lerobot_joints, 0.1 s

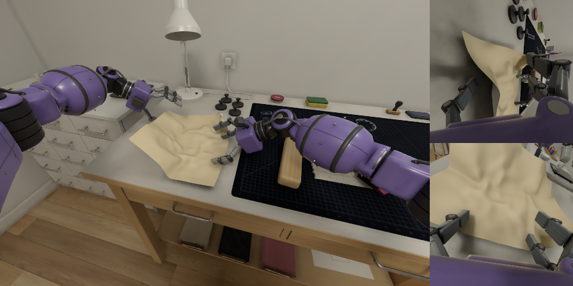R joints 96 43 -65 76 -58 46 -70, 667 149 20, 0 84 -54, 98 11 17, 128. L joints 92 74 -64 45 -34 72 6, 762 358 77, 35 -73 -59, 25 -53 81, 110. Torso joints 392. Camera 196 23 428, 75 21 -63, 26 -96 0
{"right_j1.pos": 95.6, "right_j2.pos": 43.2, "right_j3.pos": -64.9, "right_j4.pos": 75.9, "right_j5.pos": -58.4, "right_j6.pos": 45.6, "right_j7.pos": -70.2, "right_grip.pos": 100, "left_j1.pos": 91.6, "left_j2.pos": 74.0, "left_j3.pos": -63.7, "left_j4.pos": 45.1, "left_j5.pos": -33.6, "left_j6.pos": 72.1, "left_j7.pos": 5.7, "left_grip.pos": 86, "t1.pos": 392.0}

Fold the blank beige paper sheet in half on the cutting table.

{"right_j1.pos": 95.4, "right_j2.pos": 42.9, "right_j3.pos": -65.1, "right_j4.pos": 75.3, "right_j5.pos": -58.2, "right_j6.pos": 46.1, "right_j7.pos": -69.9, "right_grip.pos": 100, "left_j1.pos": 91.8, "left_j2.pos": 74.5, "left_j3.pos": -63.0, "left_j4.pos": 39.5, "left_j5.pos": -33.3, "left_j6.pos": 78.4, "left_j7.pos": 2.3, "left_grip.pos": 59, "t1.pos": 391.8}
